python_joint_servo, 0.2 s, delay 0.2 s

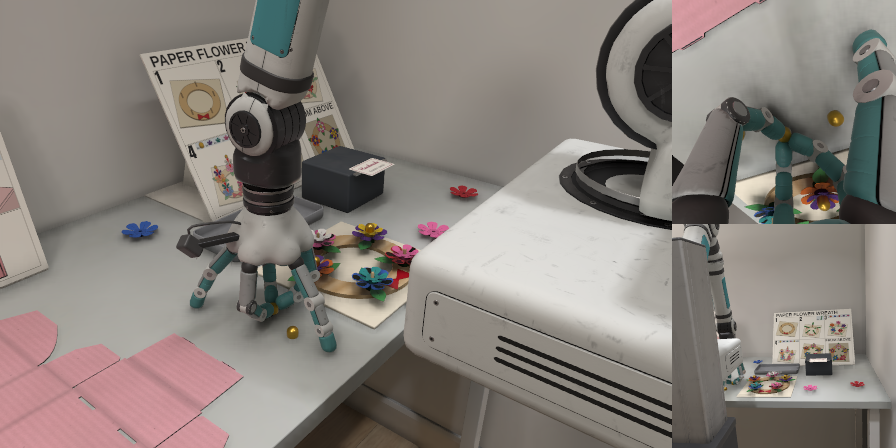R joints -7 35 129 0 16 86, 441 48 9, -1 0 -100, 19 -98 0, 9, tips 0 -12 132, 96 -31 141, 8 11 133, -8 10 132, -96 -31 141. Torso joints 705. Base. Camera 16 496 442, 53 -72 -45, -80 -60 3
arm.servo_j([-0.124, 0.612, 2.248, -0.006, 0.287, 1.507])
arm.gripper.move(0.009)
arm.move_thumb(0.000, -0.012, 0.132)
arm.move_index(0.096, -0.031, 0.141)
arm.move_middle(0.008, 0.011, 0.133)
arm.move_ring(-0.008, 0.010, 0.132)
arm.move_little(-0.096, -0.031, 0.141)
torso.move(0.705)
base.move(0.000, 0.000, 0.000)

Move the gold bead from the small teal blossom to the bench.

arm.servo_j([-0.124, 0.628, 2.243, -0.003, 0.273, 1.502])
arm.gripper.move(0.000)
arm.move_thumb(0.000, -0.010, 0.130)
arm.move_index(0.098, -0.032, 0.140)
arm.move_middle(0.006, 0.009, 0.131)
arm.move_ring(-0.006, 0.009, 0.131)
arm.move_little(-0.099, -0.033, 0.140)
